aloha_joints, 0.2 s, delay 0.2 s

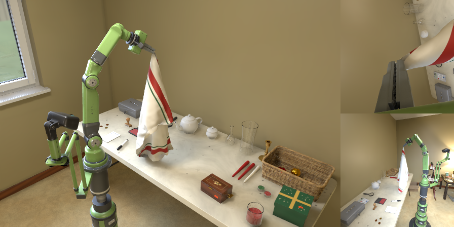R joints -28 0 41 -30 99 51, 337 180 764, 74 40 -54, -40 -39 -83, 2. Camera 363 -1301 1153, 3 89 -45, 100 -4 0
[-0.485, 0.004, 0.709, -0.519, 1.723, 0.882, 0.02]

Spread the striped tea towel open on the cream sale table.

[-0.297, -0.127, 0.932, -0.307, 1.245, 1.039, 0.03]
